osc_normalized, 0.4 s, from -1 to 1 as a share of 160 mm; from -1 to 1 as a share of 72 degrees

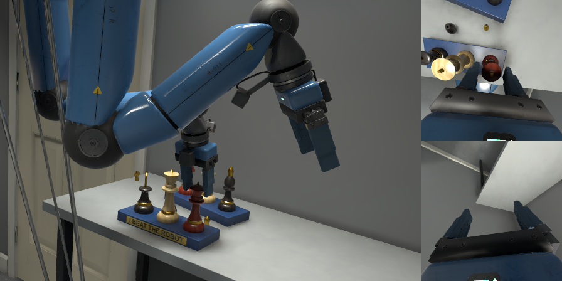R 375 -358 328, 41 -20 -89, 49 87 3, 94. L 413 29 141, 22 9 -97, 35 -94 0, 54. Base. Camera -178 -814 467, 58 79 -19, 81 -57 10

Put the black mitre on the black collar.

[0.000, 0.000, 0.000, 0.000, 0.000, 0.000, -1.00, -0.004, 0.004, 0.017, 0.000, 0.000, 0.000, -0.14, 0.000, 0.000, 0.000]
